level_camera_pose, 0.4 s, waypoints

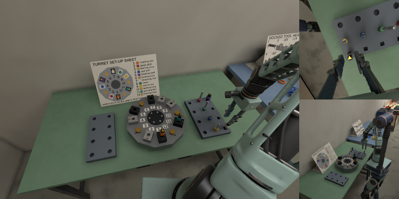R 422 609 402, -1 100 0, -16 0 99, 34. Base. Camera 723, 0 76 65, 100 0 0
R605652351499600500484500599034 B500500500

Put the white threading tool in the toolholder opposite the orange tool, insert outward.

R612659351500600500480500598033
